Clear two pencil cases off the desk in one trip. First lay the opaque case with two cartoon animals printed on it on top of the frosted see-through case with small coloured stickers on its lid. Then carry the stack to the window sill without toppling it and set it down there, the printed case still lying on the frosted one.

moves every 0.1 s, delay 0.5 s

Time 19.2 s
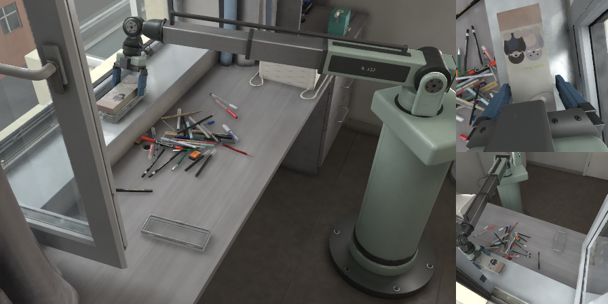C540 R411730606483592464409500542094e446680623

R517479498
R511488498
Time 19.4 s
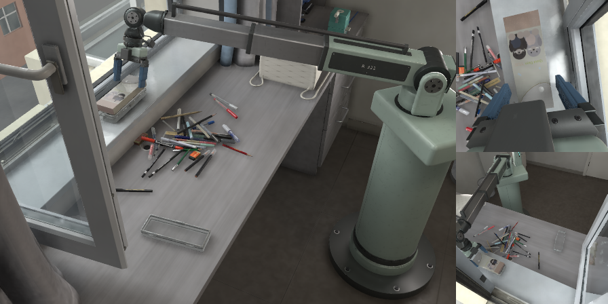C540 R414722609483592464409500542094e448673626

R505494499
hold
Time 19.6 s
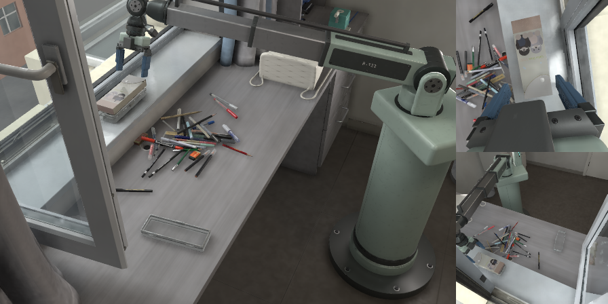C540 R418713611483592464409500543094e452665627

hold
hold
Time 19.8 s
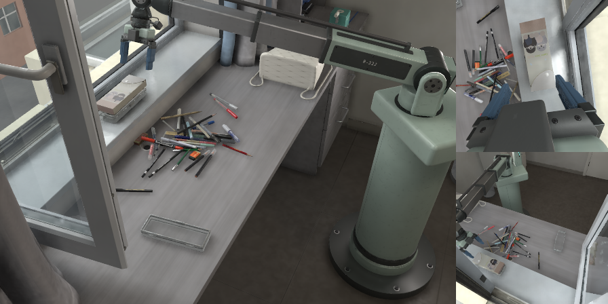C540 R422708610483592464409500543094e456661627

hold
hold
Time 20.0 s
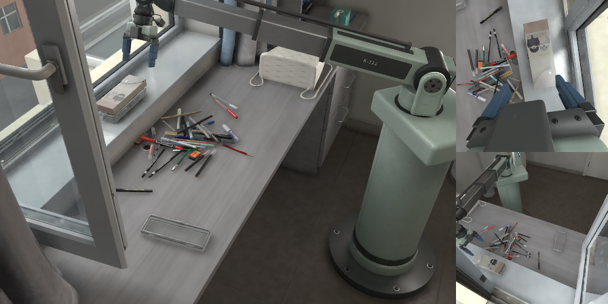C540 R423707610483592464409500543094e457660627

hold
hold
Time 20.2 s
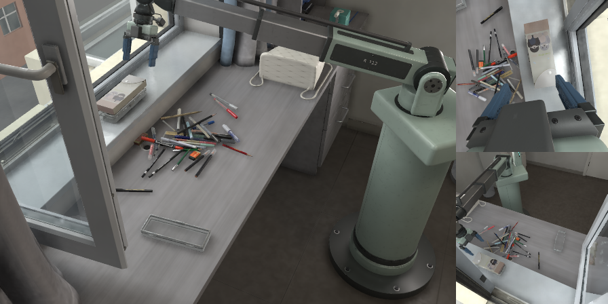C540 R423707610483592464409500542094e457660627

hold
hold
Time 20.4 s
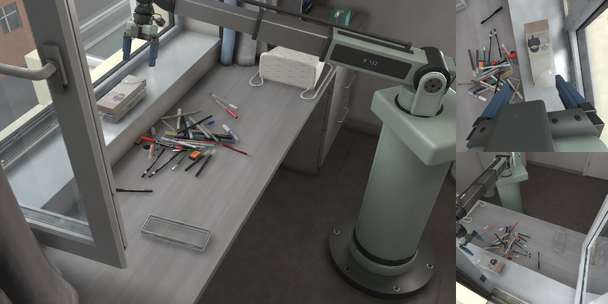C540 R423707610483592464409500542094e457660627

hold
hold
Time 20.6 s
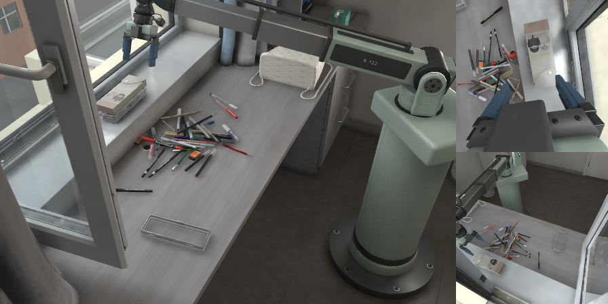C540 R423707610483592464409500542094e457660627

hold
hold
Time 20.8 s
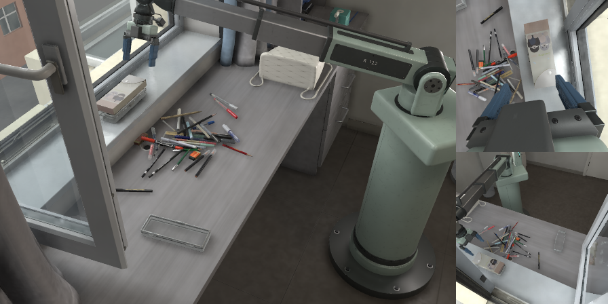C540 R423707610483592464409500542094e457660627

done
